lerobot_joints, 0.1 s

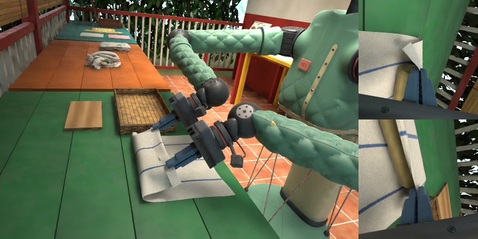R joints 85 19 -97 108 -154 88 7, 808 110 867, 83 -3 -56, 56 -2 83, 2. L joints 62 61 -70 121 26 -63 -24, 816 299 868, 83 -3 -56, 55 -2 83, 2. Torso joints 555. Camera 986 750 1226, -32 -84 -44, -95 31 11
{"right_j1.pos": 84.8, "right_j2.pos": 18.9, "right_j3.pos": -97.1, "right_j4.pos": 108.4, "right_j5.pos": -154.3, "right_j6.pos": 87.8, "right_j7.pos": 7.2, "right_grip.pos": 2, "left_j1.pos": 61.6, "left_j2.pos": 61.4, "left_j3.pos": -69.7, "left_j4.pos": 120.9, "left_j5.pos": 25.8, "left_j6.pos": -62.6, "left_j7.pos": -23.7, "left_grip.pos": 2, "t1.pos": 555.1}

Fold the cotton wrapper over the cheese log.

{"right_j1.pos": 84.6, "right_j2.pos": 18.9, "right_j3.pos": -97.5, "right_j4.pos": 108.6, "right_j5.pos": -155.3, "right_j6.pos": 88.0, "right_j7.pos": 7.6, "right_grip.pos": 3, "left_j1.pos": 61.0, "left_j2.pos": 61.5, "left_j3.pos": -69.6, "left_j4.pos": 121.0, "left_j5.pos": 24.5, "left_j6.pos": -62.1, "left_j7.pos": -22.9, "left_grip.pos": 3, "t1.pos": 555.1}
